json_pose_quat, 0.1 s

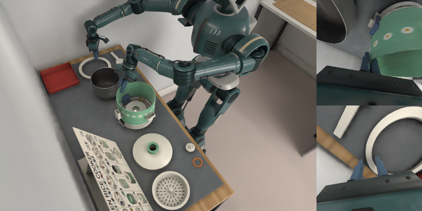R 505 -514 39, 0 0 -100, 50 86 0, 34. L 532 -77 157, 49 19 -85, -41 91 -3, 4. Base. Camera 806 659 1046, -35 -50 -79, -86 52 5
{"right": {"position": [0.505, -0.514, 0.039], "rotation": [0.000, -0.261, -0.965, 0.000], "gripper": 0.034}, "left": {"position": [0.532, -0.077, 0.157], "rotation": [0.268, -0.204, 0.941, 0.041], "gripper": 0.004}, "base": [0.000, 0.000, 0.000]}

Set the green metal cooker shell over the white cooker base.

{"right": {"position": [0.505, -0.514, 0.030]}, "left": {"position": [0.530, -0.074, 0.154], "rotation": [0.268, -0.205, 0.940, 0.037], "gripper": 0.000}}
